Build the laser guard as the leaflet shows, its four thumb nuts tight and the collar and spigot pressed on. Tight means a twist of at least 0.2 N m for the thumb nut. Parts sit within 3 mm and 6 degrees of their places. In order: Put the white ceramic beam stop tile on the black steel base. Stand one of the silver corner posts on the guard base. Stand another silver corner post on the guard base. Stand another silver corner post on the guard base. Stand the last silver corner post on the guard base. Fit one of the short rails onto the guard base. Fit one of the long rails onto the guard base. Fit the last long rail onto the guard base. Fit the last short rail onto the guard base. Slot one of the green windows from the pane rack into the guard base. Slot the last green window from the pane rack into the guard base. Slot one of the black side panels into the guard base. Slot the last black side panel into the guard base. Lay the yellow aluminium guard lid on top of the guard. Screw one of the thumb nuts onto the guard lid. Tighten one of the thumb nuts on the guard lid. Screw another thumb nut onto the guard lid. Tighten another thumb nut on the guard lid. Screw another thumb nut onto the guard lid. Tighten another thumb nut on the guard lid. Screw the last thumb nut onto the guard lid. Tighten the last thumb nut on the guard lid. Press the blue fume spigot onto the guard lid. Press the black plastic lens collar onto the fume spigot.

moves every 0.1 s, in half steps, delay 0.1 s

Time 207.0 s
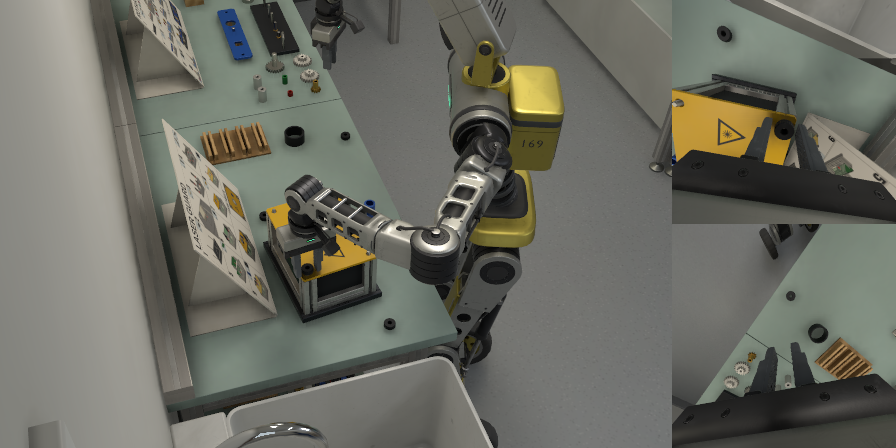C547 R497826694500600500461500408020e557765733 L484842533500600500412500453033e541781489

L500500500500488500500
hold
L500500500500500500467
hold
hold
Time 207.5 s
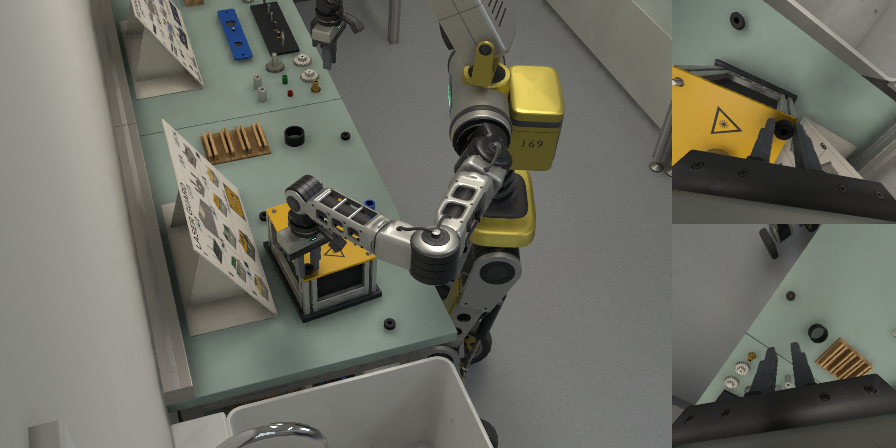C547 R497826694500600500461500408020e557765733 L484842533500600500417500444025e541782489

hold
L500500500500526500500
L500500500500570500500
L500500500500600500500
L500500500500610500500e500498500
L500500500500612500500
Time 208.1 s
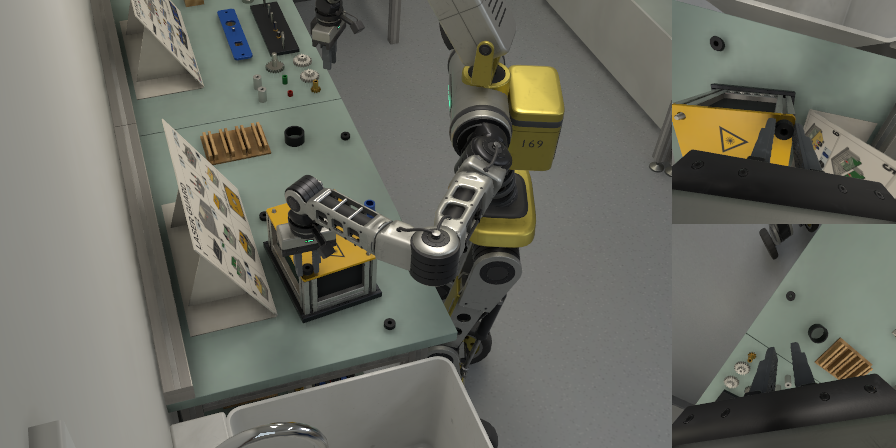C547 R497826694500600500461500408020e557765733 L484842533499600500401499483024e541782488

L500500500500612500500
L500500500500612500500
L500500500500614500500e502496499
L500500500500614500500
L500500500500612500500
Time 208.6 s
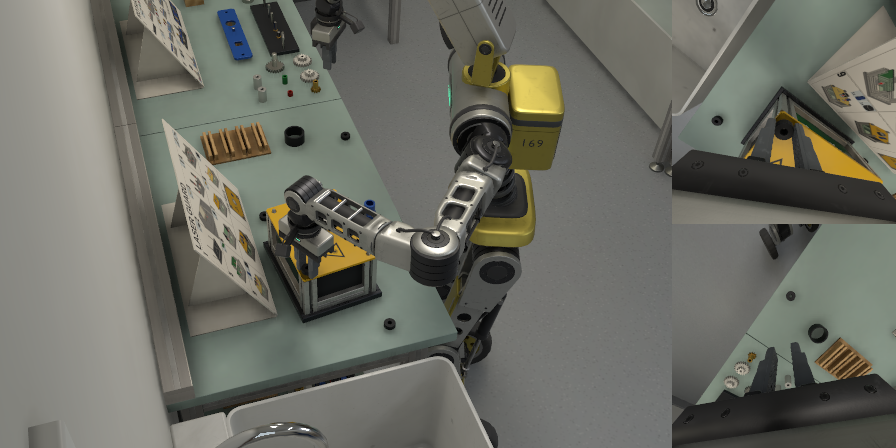C547 R497826694500600500461500408020e557765733 L484842533500600501435499576024e541782489

L500500500500612500500
L502500499500612500500
L502500499500612500500e502496499
L502500499500612500500
L502500499500614500500
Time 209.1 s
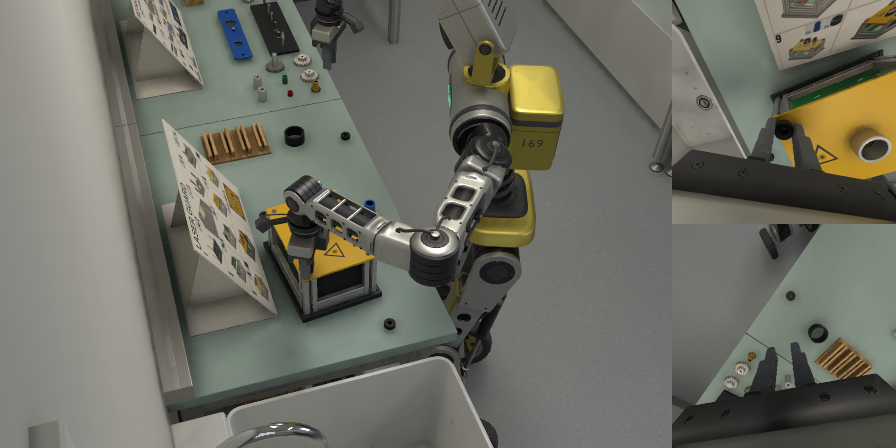C547 R497826694500600500461500408020e557765733 L484842533500600500532500595024e541782489

L502500499500614500500
L502500499500612500500
L502500499500612500500e502498499
L502500499500612500500
L500500500500612500500
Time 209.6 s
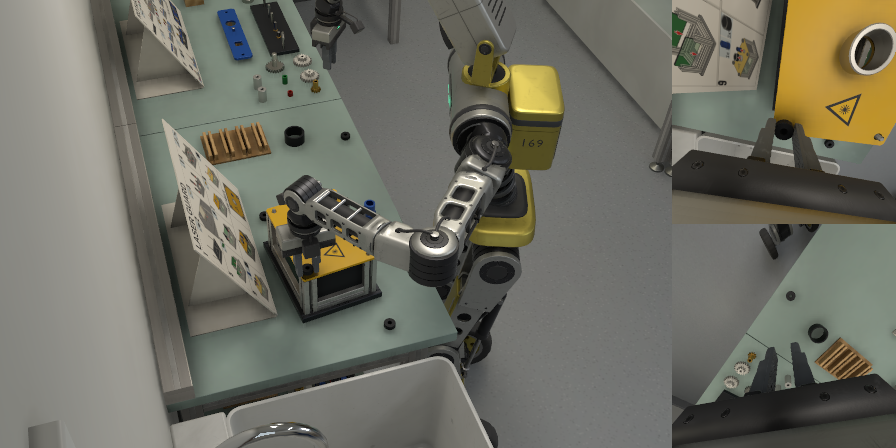C547 R497826694500600500461500408020e557765733 L484842533501600500598499520024e541782489

L500500500500614500500
L500500500500614500500e502496499
L502500499500612500500
L500500500500612500500
L500500500500612500500
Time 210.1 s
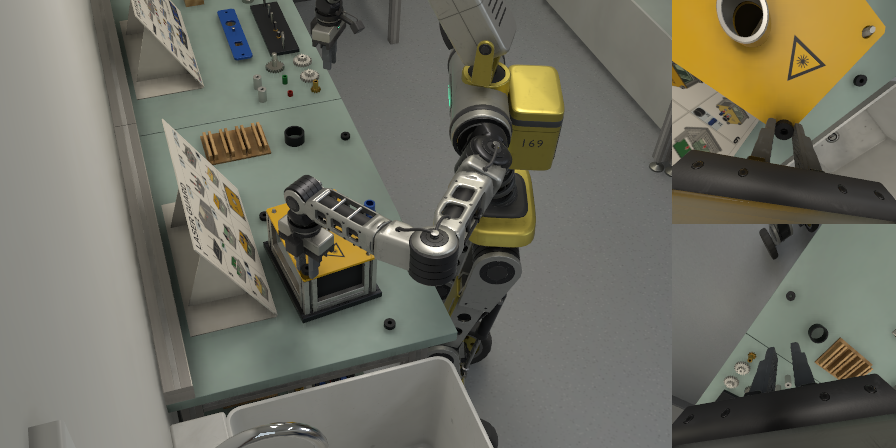C547 R497826694500600500461500408020e557765733 L484842533500600500567500426024e541782489

L500500500500612500500
L500500500500612500500e502496499
L500500500500612500500
L500500500500588500500
L500500500500544500500
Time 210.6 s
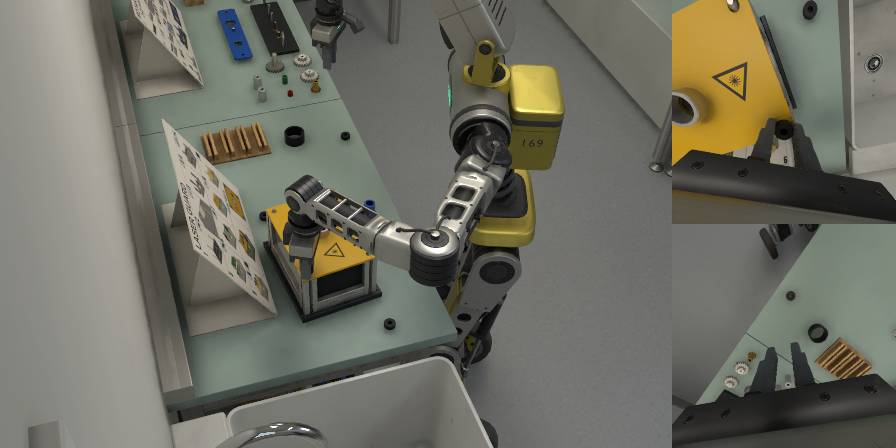C547 R497826694500600500461500408020e557765733 L484842533500600500471499404024e541782489

L500500500500512500500
L500500500500502500500
hold
hold
L500500500500500500510
L500500500500500500509
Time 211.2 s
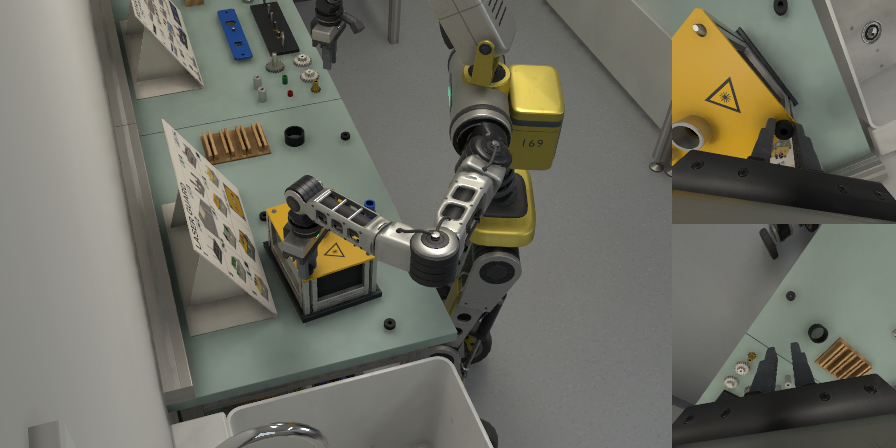C547 R497826694500600500461500408020e557765733 L484842533500600500453500412024e541783488

hold
hold
L500500500500474500500
L500500500500432500500
L500500500500400500500
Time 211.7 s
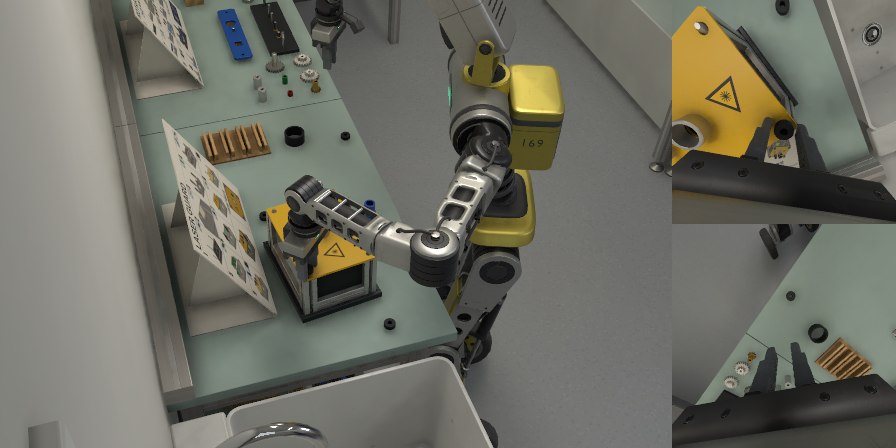C547 R497826694500600500461500408020e557765733 L484842533500600500459500409033e541783488

L500500500500388500500e502494499
L500500500500388500500
L500498500500388500500
L500500500500388500500
L500500500500388500500
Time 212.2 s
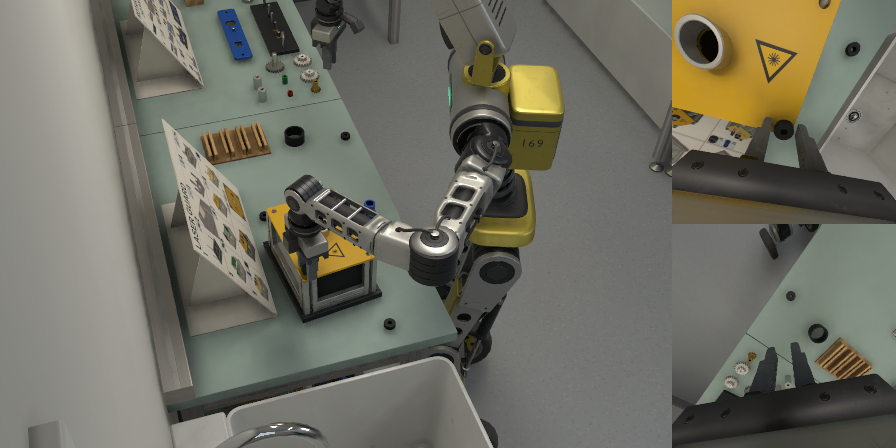C547 R497826694500600500461500408020e557765733 L484842533500600499553499415033e540782489

L500502500500388500500e502496499
L500500500500386500500
L500500500500388500500
L500500500500388500500
L500500500501388502500
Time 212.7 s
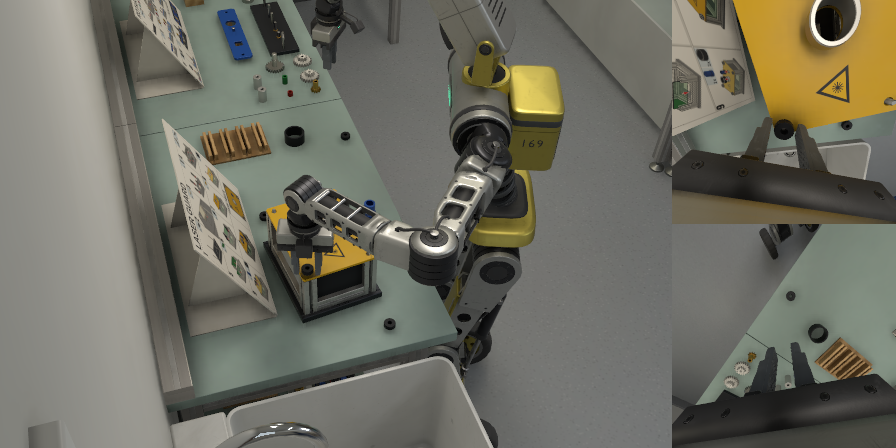C547 R497826694500600500461500408020e557765733 L484842533501600500600499502033e540782489

L500500500501388502500e504496499
L502500499500388500500
L500500500500388500500
L500500500500386500500
L500500500500386500500e502498499
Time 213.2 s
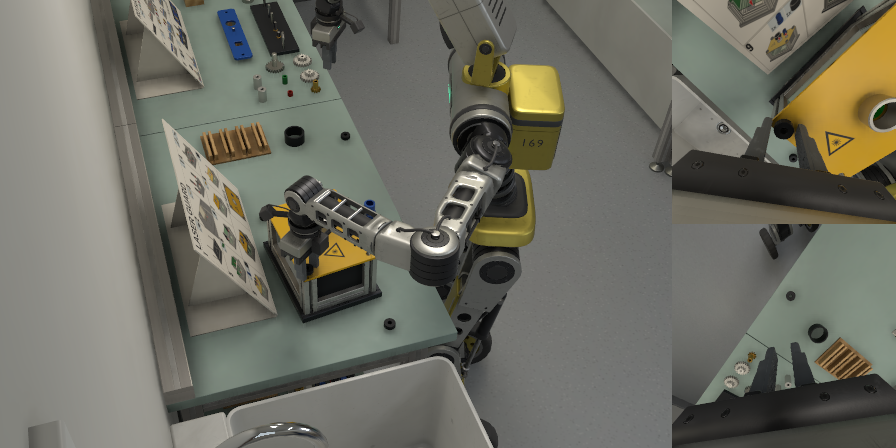C547 R497826694500600500461500408020e557765733 L484842533500600500549500587033e541782488

L500500500500388500500
L498500501500388500500
L500500500500388500500
L500500500500388500500e502496499
L500500500500388500500
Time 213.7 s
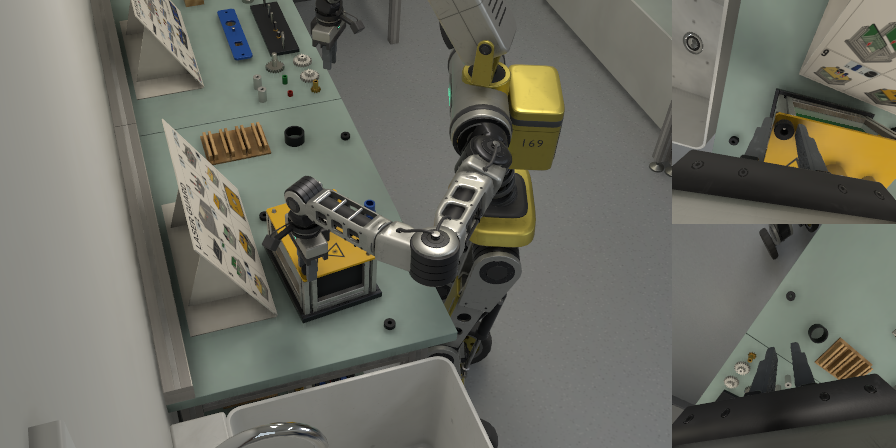C547 R497826694500600500461500408020e557765733 L484842533500600500450500587033e541783488

L500500500500388500500
L500500500500388500500
L500500500500388500500e500496500
L500500500500388500500
L501500502500388500500
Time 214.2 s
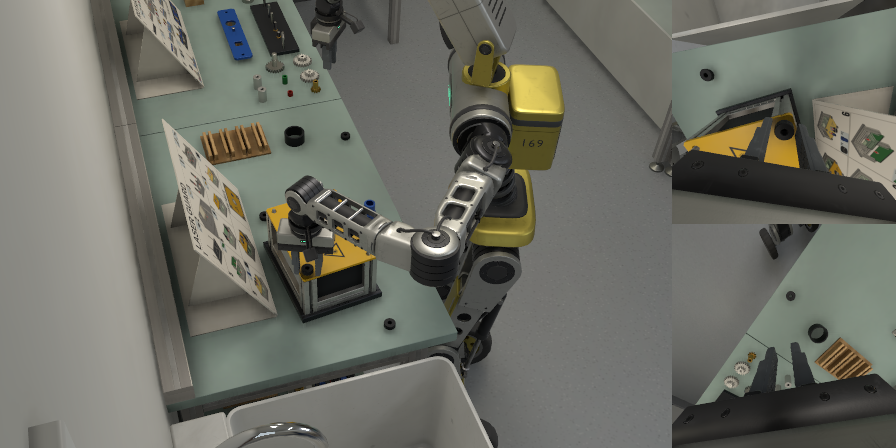C547 R497826694500600500461500408020e557765733 L484842533499600500400499502033e541782488

L500500500500412500500
L500500500500456500500
hold
hold
L500500500502500499467
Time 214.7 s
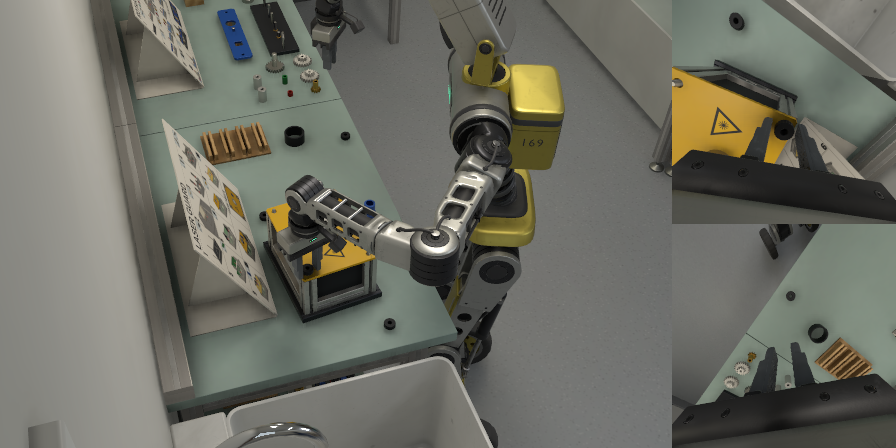C547 R497826694500600500461500408020e557765733 L484842533499600499417499444033e541782488

hold
hold
hold
L500500500500526500500
L500500500500570500500e502496499
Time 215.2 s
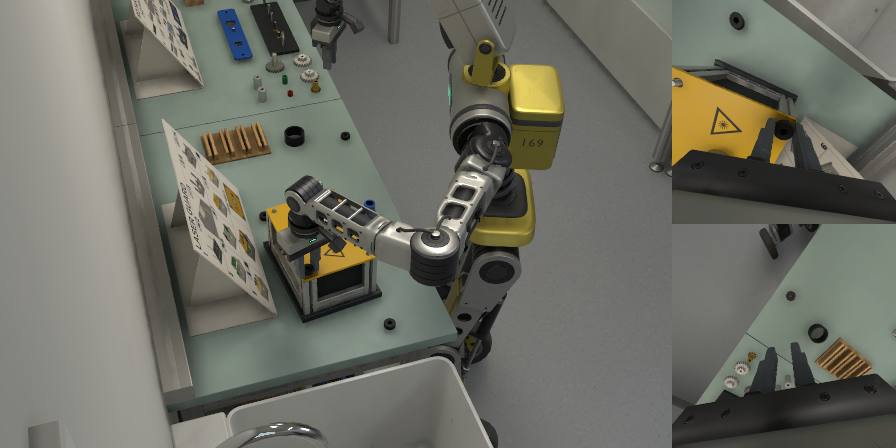C547 R497826694500600500461500408020e557765733 L484842533500600500417500444025e541782488

L500500500500600500500
L500500500500610500500
L500500500500612500500
L500500500500612500500e502496499
L500500500500612500500
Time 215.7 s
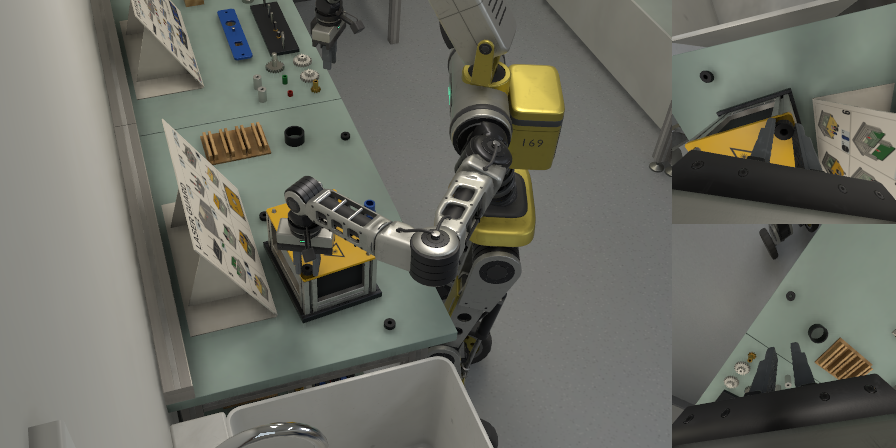C547 R497826694500600500461500408020e557765733 L484842533500600500403500525025e541782488

L500500500500612500500
L500500500500614500500
L500500500500614500500
L502500499500612500500e502498499
L502500499500612500500
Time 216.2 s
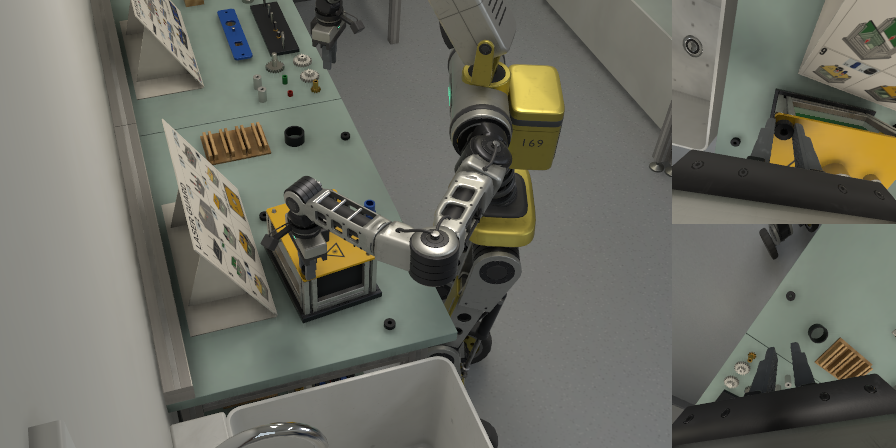C547 R497826694500600500461500408020e557765733 L484842533500600500472500596025e541782489

L502500499500612500500
L500500500500612500500
L500500500500614500500e500496500
L502500499500614500500
L502500499500612500500
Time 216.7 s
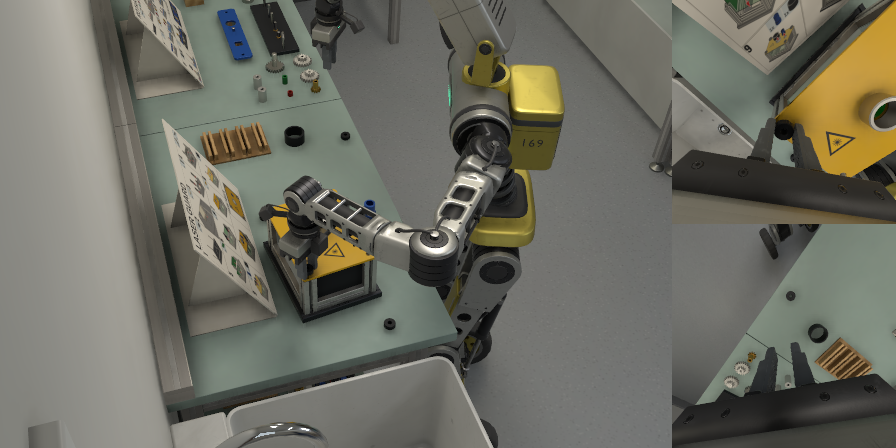C547 R497826694500600500461500408020e557765733 L484842533500600500568500573025e540782489

L502500499500612500500
L502500499500612500500
L500500500500612500500e502496499
L500500500500612500500
L500500500500614500500
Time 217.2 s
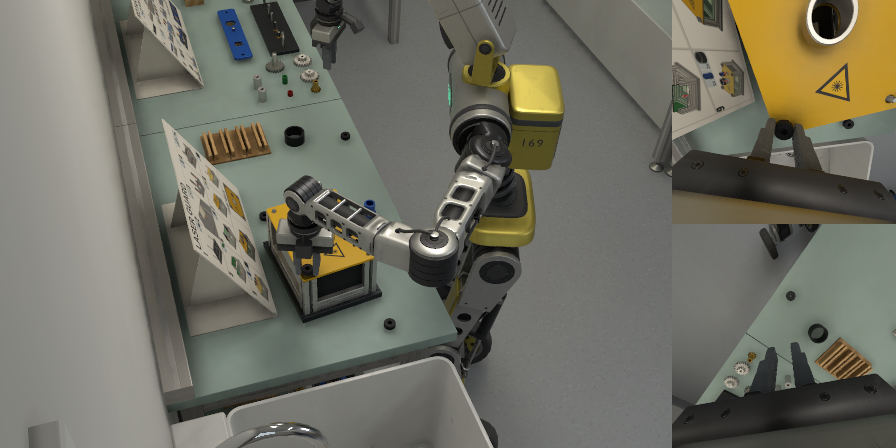C547 R497826694500600500461500408020e557765733 L484842533500600500598500479025e540782489

L500500500500614500500
L500500500500612500500
L500500500500612500500e502496499
L500500500500612500500
L500500500500612500500
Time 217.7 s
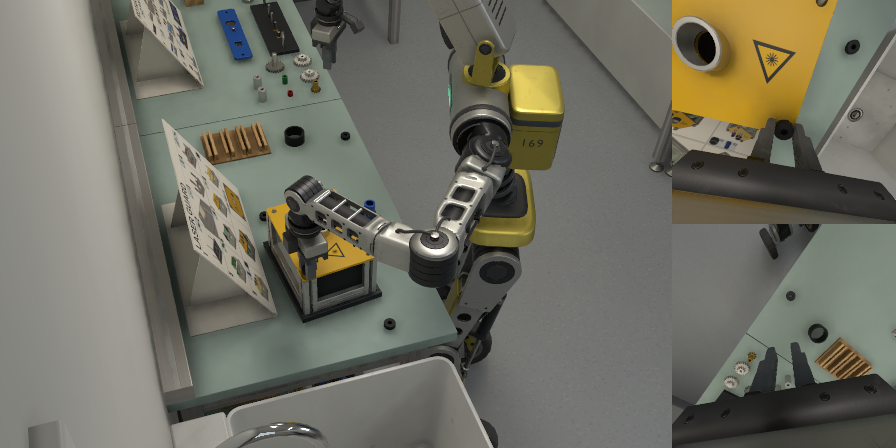C547 R497826694500600500461500408020e557765733 L484843533500600500532500405025e541783489

L500500500500612500500
L500500500500588500500
L500500500500544500500
L500500500500512500500
hold
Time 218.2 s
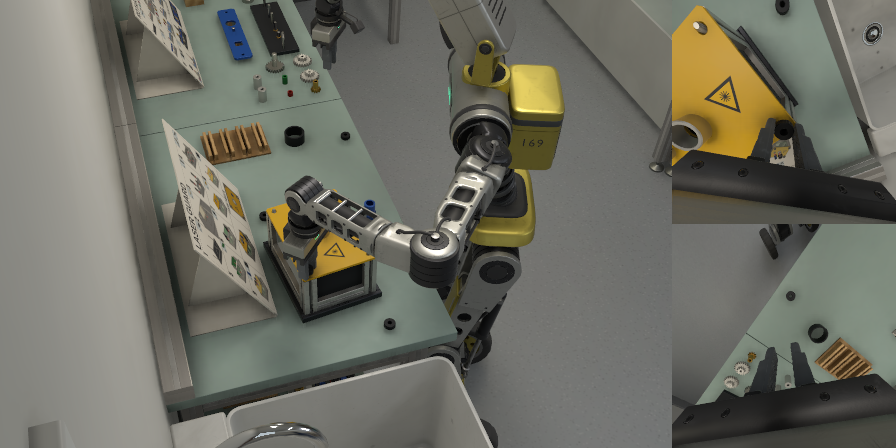C547 R497826694500600500461500408020e557765733 L484843533500600500453500412025e541783488

hold
L500500500500500500510
L500500500500500500508
hold
hold
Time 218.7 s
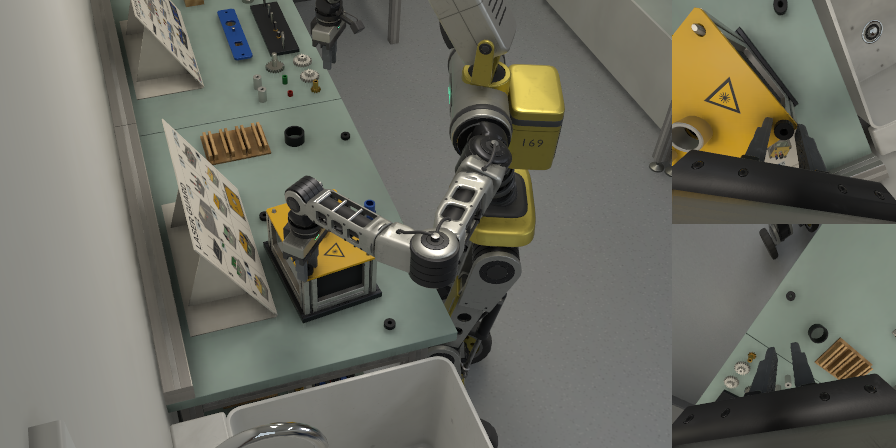C547 R497826694500600500461500408020e557765733 L484843533500600500453500412033e541783488

L500500500500476500500
L500500500500432500500e502496499
L500500500500400500500
L500500500500388500500
L500500500500386500500e500496500
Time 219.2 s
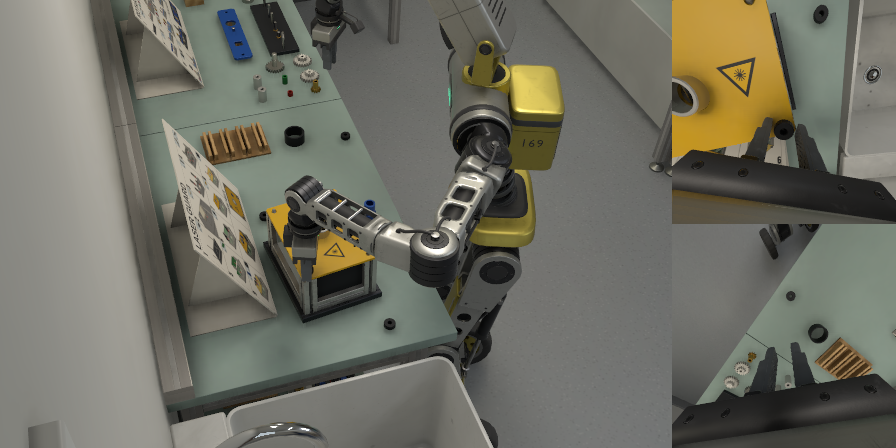C547 R497826694500600500461500408020e557765733 L484843533500600500503500400033e541783488

L500500500500388500500
L500500500500388500500
L500500500500388500500
L500500500500388500500e502496499
L500500500500388500500
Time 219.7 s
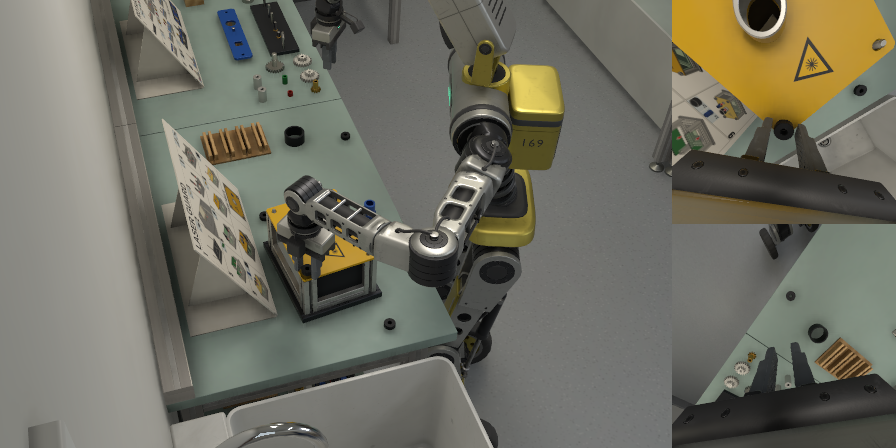C547 R497826694500600500461500408020e557765733 L484843533500600499588499452033e540783489

L500500500500388500500
L500500500500388500500
L500500500501388502500
L500500500501386502500e504496499
L502500499500386500500
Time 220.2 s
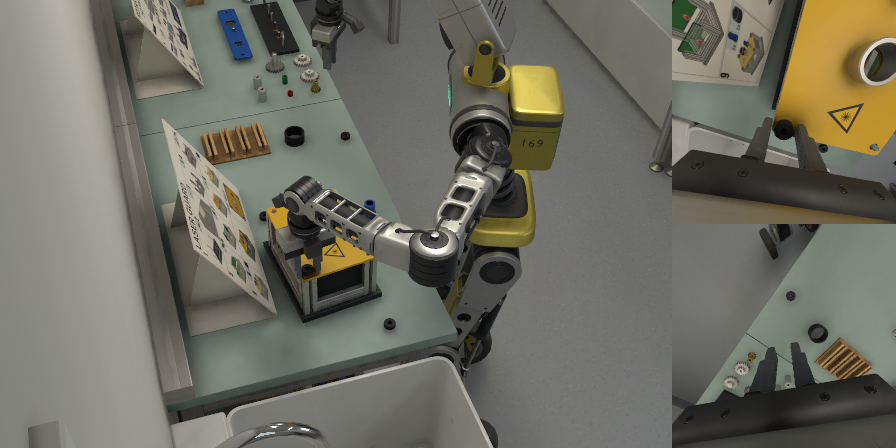C547 R497826694500600500461500408020e557765733 L484843533500600500586500551033e541783489

L501500502500388500500
L500500500500388500500
L500500500500388500500e502498499
L500500500500388500500
L498500501500388500500
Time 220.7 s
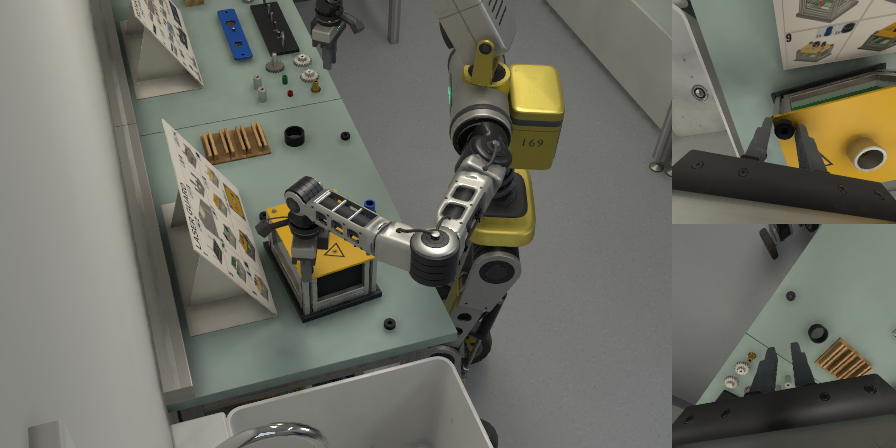C547 R497826694500600500461500408020e557765733 L484843533500600500500500600033e541782488

L500500500500388500500e502498499
L500500500500388500500
L500498500500388500500
L500500500500388500500
L500500500500386500500e502496499
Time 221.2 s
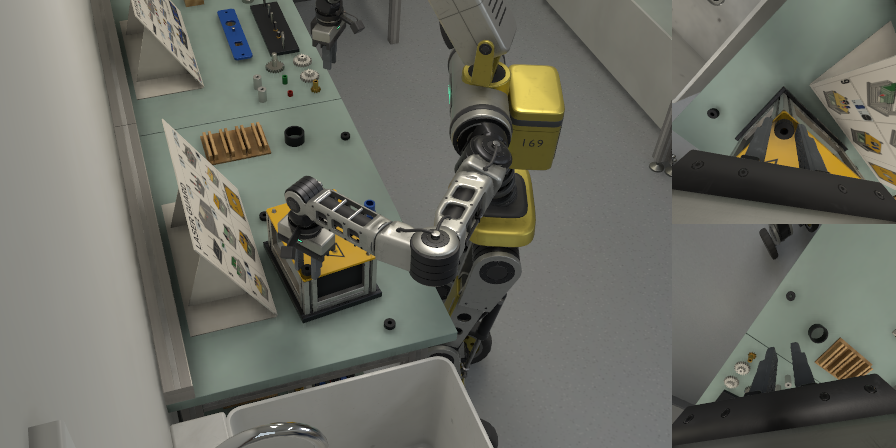C547 R497826694500600500461500408020e557765733 L484842533500600500414500551033e541782488

L500500500500386500500
L500500500500388500500
L500500500500388500500
L500500500500412500500e500496500
L500500500500456500500
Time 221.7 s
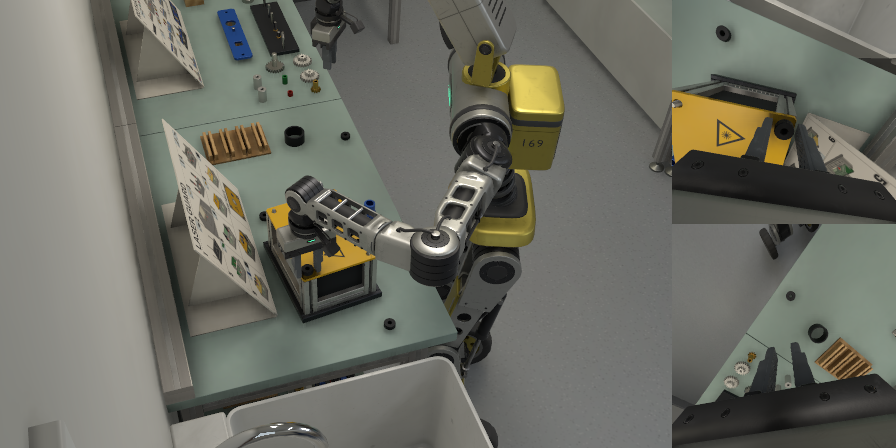C547 R497826694500600500461500408020e557765733 L484842533499600500412499453033e541782488

hold
hold
L500500500500502500467
hold
hold
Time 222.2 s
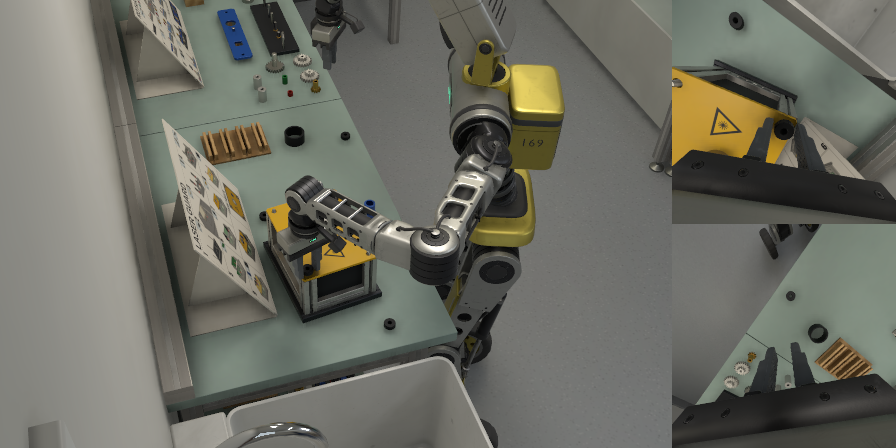C547 R497826694500600500461500408020e557765733 L484842533499600500417499444025e541782489

hold
L500500500500524500500
L500500500500568500500
L500500500499600498500
L500500500499612498500e500496500
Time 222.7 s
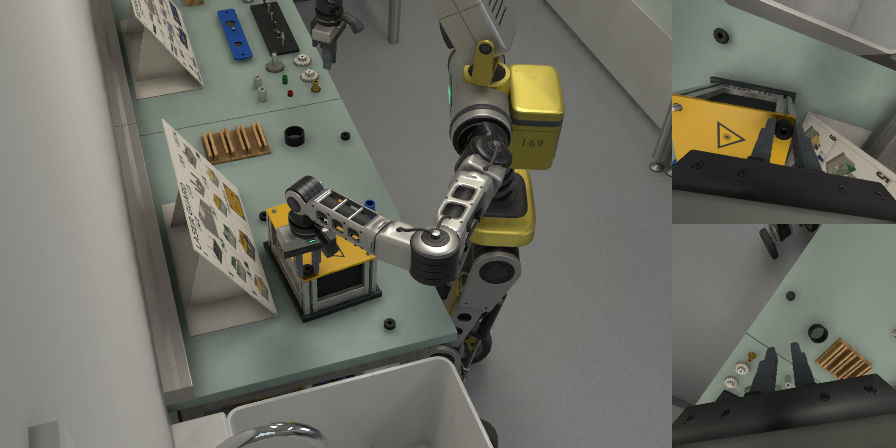C547 R497826694500600500461500408020e557765733 L484842533499600500403499474024e541782488

L500500500500612500500
L500500500500612500500
L500500500500612500500
L500500500499614498500
L500500500499614498500e500494500
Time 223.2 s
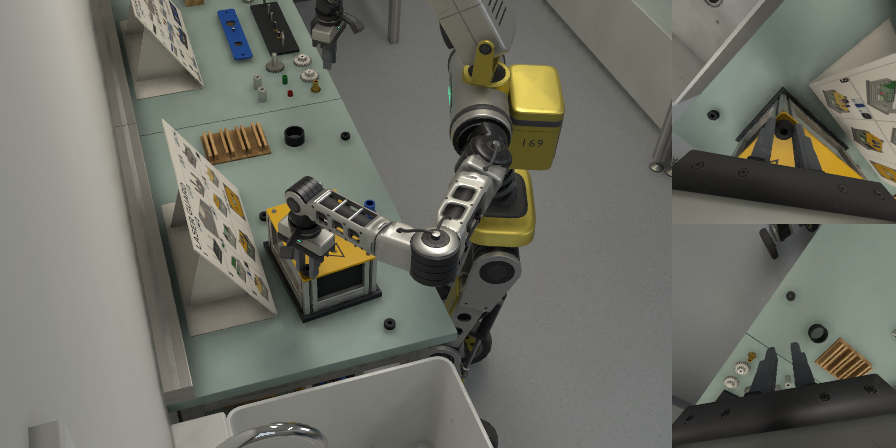C547 R497826694500600500461500408020e557765733 L484843533500600501436499577024e541782488

L500500500500612500500
L500500500500612500500
L502500499500612500500
L500500500500612500500
L500500500500612500500
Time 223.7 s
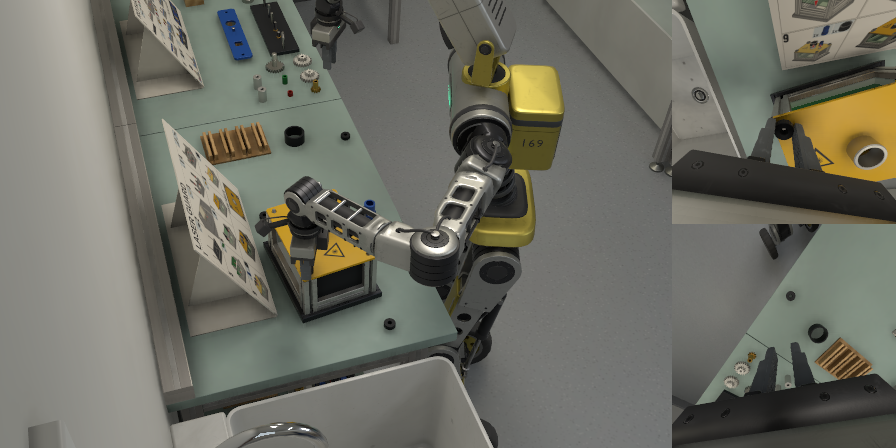C547 R497826694500600500461500408020e557765733 L484843533500600501523499597024e541782489

L500500500500614500500e500496500
L500502500500614500500
L500500500500612500500
L502500499500612500500
L502500499500612500500e502498499
